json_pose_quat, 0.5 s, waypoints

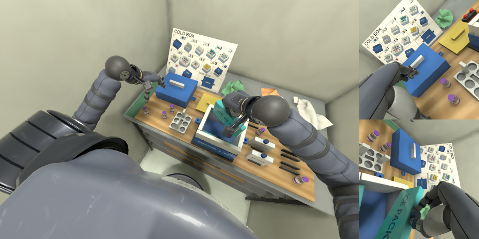R 459 -25 250, 32 -20 -93, 54 84 0, 6, tips 15 32 125, 15 62 126, 7 45 63, -10 43 56, -22 42 51. L 421 318 225, 0 0 -100, -98 17 0, 96, tips 15 12 123, 21 -106 124, 4 -106 125, -13 -107 122, -28 -104 102. Base. Camera 110 31 684, 44 23 -87, 45 -89 0
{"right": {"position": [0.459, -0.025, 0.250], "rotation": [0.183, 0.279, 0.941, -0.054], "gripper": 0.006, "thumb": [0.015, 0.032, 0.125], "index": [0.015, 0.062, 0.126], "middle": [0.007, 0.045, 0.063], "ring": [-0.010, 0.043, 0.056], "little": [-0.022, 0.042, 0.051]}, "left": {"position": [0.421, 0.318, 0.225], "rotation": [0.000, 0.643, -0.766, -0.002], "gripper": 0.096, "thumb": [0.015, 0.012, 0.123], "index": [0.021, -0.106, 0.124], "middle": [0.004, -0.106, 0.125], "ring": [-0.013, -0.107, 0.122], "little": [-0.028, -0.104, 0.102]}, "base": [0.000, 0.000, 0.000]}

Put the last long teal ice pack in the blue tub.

{"right": {"position": [0.475, -0.027, 0.219], "rotation": [0.179, 0.159, 0.971, -0.025], "gripper": 0.000, "thumb": [0.016, 0.054, 0.117], "index": [0.019, 0.040, 0.117], "little": [-0.021, 0.042, 0.051]}}
